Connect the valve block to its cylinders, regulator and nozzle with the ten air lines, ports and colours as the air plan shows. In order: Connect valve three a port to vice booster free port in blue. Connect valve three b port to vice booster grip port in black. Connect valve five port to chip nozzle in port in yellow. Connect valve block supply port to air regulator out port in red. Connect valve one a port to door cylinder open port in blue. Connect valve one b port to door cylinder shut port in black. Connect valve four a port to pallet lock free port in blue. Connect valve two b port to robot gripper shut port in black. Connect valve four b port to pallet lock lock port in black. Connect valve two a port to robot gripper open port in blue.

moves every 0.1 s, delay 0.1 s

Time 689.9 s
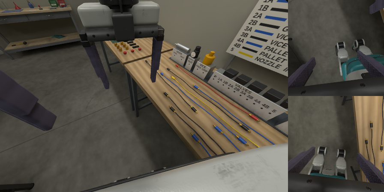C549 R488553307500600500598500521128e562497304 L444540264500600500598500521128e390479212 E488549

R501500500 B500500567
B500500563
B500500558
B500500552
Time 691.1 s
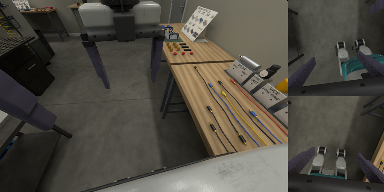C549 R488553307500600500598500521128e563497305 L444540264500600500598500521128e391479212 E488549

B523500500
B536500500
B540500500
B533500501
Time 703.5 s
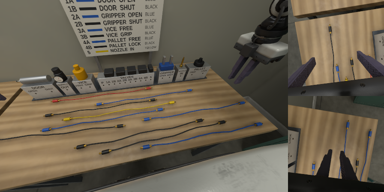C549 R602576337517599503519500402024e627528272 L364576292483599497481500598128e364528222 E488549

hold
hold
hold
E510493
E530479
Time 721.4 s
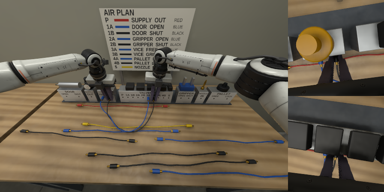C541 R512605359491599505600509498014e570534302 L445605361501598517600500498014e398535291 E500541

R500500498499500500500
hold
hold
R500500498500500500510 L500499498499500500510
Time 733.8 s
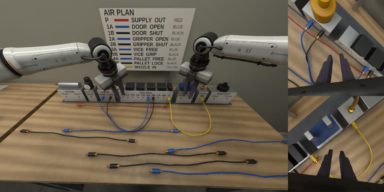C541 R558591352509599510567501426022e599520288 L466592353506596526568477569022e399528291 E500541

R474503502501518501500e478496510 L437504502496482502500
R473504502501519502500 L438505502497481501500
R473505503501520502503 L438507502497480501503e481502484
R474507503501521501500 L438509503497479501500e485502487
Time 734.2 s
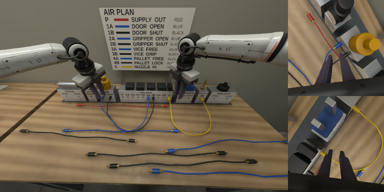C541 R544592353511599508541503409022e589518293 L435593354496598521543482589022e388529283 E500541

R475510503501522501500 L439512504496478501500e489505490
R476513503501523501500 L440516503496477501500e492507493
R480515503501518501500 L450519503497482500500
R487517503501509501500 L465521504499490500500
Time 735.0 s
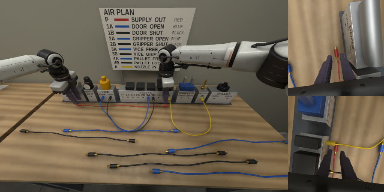C541 R529602355512599505499505400025e574523299 L397605356489599511502489599025e381535278 E500541

L501500501
hold
hold
R500508501 L500504501
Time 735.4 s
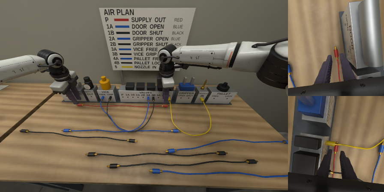C541 R529602355512599505499505400025e575523299 L397605356489599511503489599025e381535278 E500541

R501517502500501500500 L500509503500499500500
R502523502 L499514504
R503524502 L498515503
R502520501 L498514501
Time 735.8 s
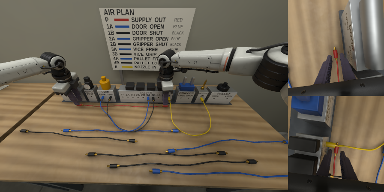C541 R530607355512599505499505400025e574526300 L397608357489599511502489599025e382536279 E500541

R501514501 L498512501
R501509500 L499510501
R501507500 L499507501
hold
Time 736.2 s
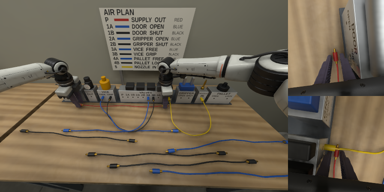C541 R531615356512599505499505400025e574530301 L397614358489599511502489599025e382538279 E500541

L500501500
R500500500500500500475 L500500500500500500475
hold
R500500500
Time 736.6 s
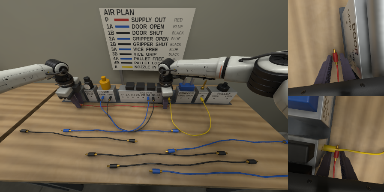C541 R531616356512599505499505400025e574530301 L396615358489599511502489599025e382539279 E500541

hold
hold
hold
R499499500
R497497500 L501498499
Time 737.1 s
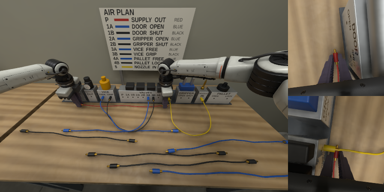C541 R531616356512599505499505400014e574530301 L396615358489599511502489599014e382539279 E500541

R494496500 L501496499
R493495500 L500494500
R493495500 L500495500
R495497500 L500497500
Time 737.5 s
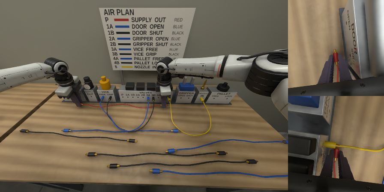C541 R528614356512599505499505400014e573530301 L397613358489599511502489599014e382538279 E500541

hold
hold
hold
hold
R499487495 L502488494
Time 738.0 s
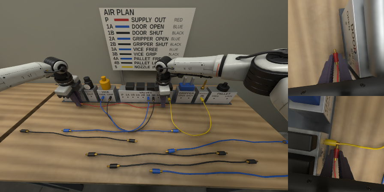C541 R527613356512599505499505400014e572529301 L397613358489599511502489599014e382538279 E500541

R496474488 L504474488
R491463475 L506462480
R485460462 L509459476
R480466453e507472490 L511465475
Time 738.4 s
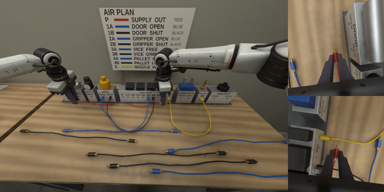C541 R525601348512599506499506400014e575523299 L399601352489599512502488599014e379534275 E500541

R475476447e501475491 L512475476
R471485445e495481494 L513483478
R467489446e487484496 L513488480
R461491450499498501500 L514491481499502500500
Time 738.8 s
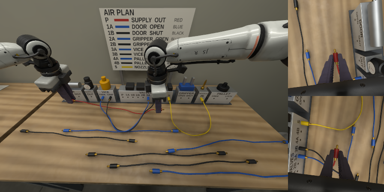C541 R515592328512599506499506400014e575512296 L403591343489599512502488599014e375530269 E500541

R458493455500495501500 L514493482499505500500
R463495469501486501500 L511496487498514500500e497496494
R469497483503477501500 L508498492497523500500
R474499494504474502500 L506500495497526500500
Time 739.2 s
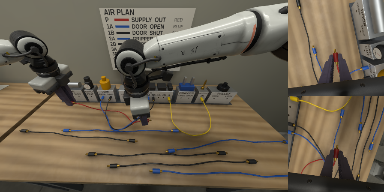C541 R497588309510599510514508401014e565507295 L410587335490599512517490598014e373529267 E500541

R476500500505473502500 L506501496497527500500
R476501506505473502500 L505502498498527501500
R477502511504473503500 L504503500498527501500
R478502517504473504500e500508504 L503504503498527501500
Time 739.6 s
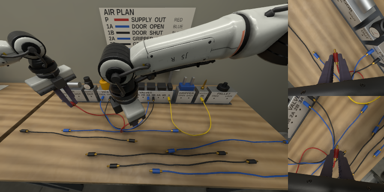C541 R486589309502598519552515416014e559508296 L412588333494599511555494583014e372529266 E500541

R479503522504473504500e502509504 L503504505498528501500
R480505526504473504500 L503504507499528502500
R482506530503473505500 L502505509499527502500
R484506533503473505500 L501506511499527502500
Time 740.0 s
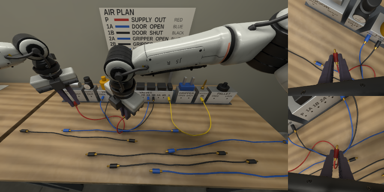C541 R477590319487597522580523445014e559513298 L413590336496599511585498553014e373530267 E500541

R485507535503473505500 L501507514499527502500e505498507
R485508536502473505500 L501508516500527502500
R487510538502474505500 L501510520500526502500
R487515545502480504500 L501515527500520502500
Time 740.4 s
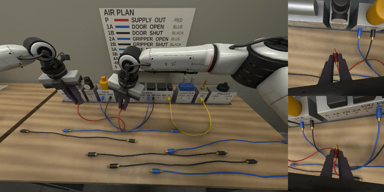C541 R470594335472595516594531482014e561524301 L414593342498599511599501514014e375530270 E500541

R486520550501488503500 L501519533501513502500
R487523541501494502500 L500523530501506501500
R490522528 L499523522
R495512514 L500514511
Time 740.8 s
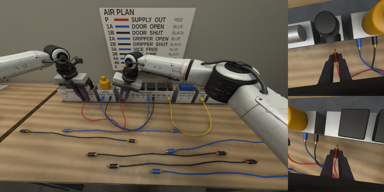C541 R465603353466593511594534498014e551536303 L414602355498599511600502498014e382533279 E500541

R498503504 L500504503
L500500500
L500500500500500500500
hold
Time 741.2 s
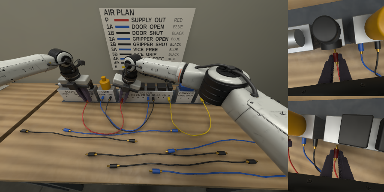C541 R464605356466593512594534498014e547539303 L414605357498599512600503498014e384535281 E500541

hold
R500500502 L501500503
R500501505 L502500507500501500500
R499501507 L502500509
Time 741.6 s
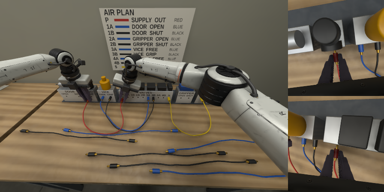C541 R464605357466593512594534498014e547539303 L414605358498599511600503498014e384535281 E500541

R499500509 L500499509
R500500510 L500499510
R501500513500500500500 L501500513
R501500515 L501500514
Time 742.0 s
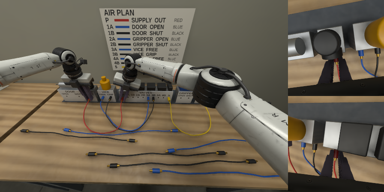C541 R464605360466593511594534498014e543540302 L414605361498599510600503497014e387535285 E500541

R500500515 L500500514
R500500515 L500500514
R500500510 L500500509
R500500504 L500500504
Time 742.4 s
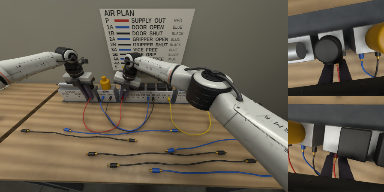C540 R464605362467594509594534498014e538541302 L414605363498600509600503497014e390536288 E500541

R500500499 L500500499
R501500498 L500500498
R501500498
hold
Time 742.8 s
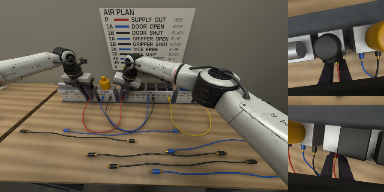C541 R464605360466593512594535498014e542540302 L414605362498599512600503497014e388535284 E500541

hold
R501500498499500499510 L500500499499500500510
R501500498499500499505 L500500498499500500505
hold
R501500498500500500500 L500499499
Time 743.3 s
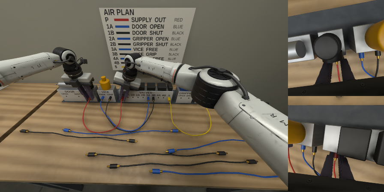C541 R464605361466593512594534498014e542540301 L414605362498599511600503497022e388536284 E500541

hold
hold
R501495499 L501495500
R504486498 L501486499
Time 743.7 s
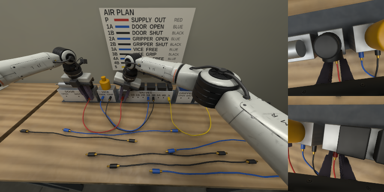C541 R464605360466593512594534498019e543540302 L414604362498599511600503497019e388535285 E500541

R510479493500504499500 L500479493500496500500
R517478484500511498500 L498477483500490501500
R524481477500517496500 L497480477500484501500
R528486475499522495500 L496486476499479501500
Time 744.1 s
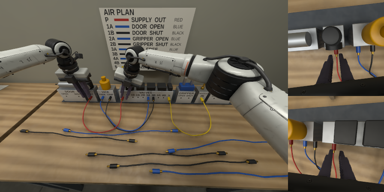C541 R470596355470594516594532488019e550534303 L414596357496599511600503507019e386532282 E500541

R531490475498526494500 L495491476498477501500e492491490
R534493474498527494500e519473494 L494493475498477501500
R537495472498526494503e519473492 L494494473498477500503
R540497471497526494500e519479492 L493497472498476500500
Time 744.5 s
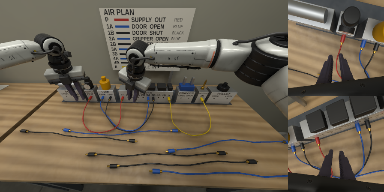C541 R484592344485596523585524453019e562522301 L412591346491599507591505541019e381529277 E500541

R542499470496526494500 L493500472498476500500
R543501471495526494500 L493502472497477500500
R542504471495527495504 L492504472497477500500
R541506472495527495500 L492506473498477500500
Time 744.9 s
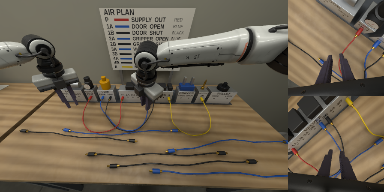C541 R502592331502598521561516422023e571514297 L409591333490599501571507570022e376529270 E500541

R540508474494526496500 L493508475498476500500
R538510476494526497500 L493510476498476500500
R536513478494526497500 L493512478498477500503
R532515480493526497500e514502496 L494515480498477500500
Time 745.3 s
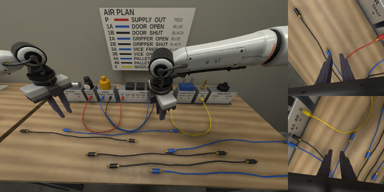C541 R519596320513599511526507404023e580513294 L405595322491599495541508591022e371531264 E500541

R527519484494521498500 L495519484498481499500
R521524489497512499500 L495523488499489499500
R514521492498505499500 L497520492499495500500
L499510496
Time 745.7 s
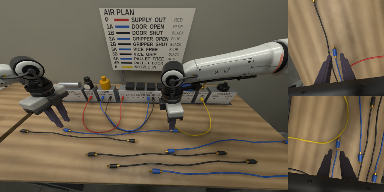C541 R530605314517599500500500400023e587516293 L403604316493599491519510598025e368535259 E500541

R501501500
hold
hold
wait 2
R501509501500501500500 L499509499
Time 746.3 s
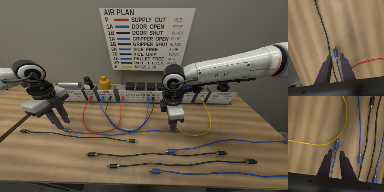C541 R531606314517599499500499400023e588517293 L403605315493599491519511598025e368535258 E500541

R503518501 L498518498500499500500
R503521501 L498520498
R503518500 L498517499
R505511500 L499512499
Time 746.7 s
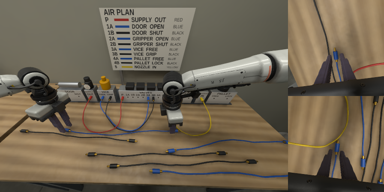C541 R532613314517598499499499400023e588520294 L402612315493599490518511598025e367537258 E500541

R507505500 L500506499
R507503500 L500503500
R506503500 L500502500e499497498
R504501500
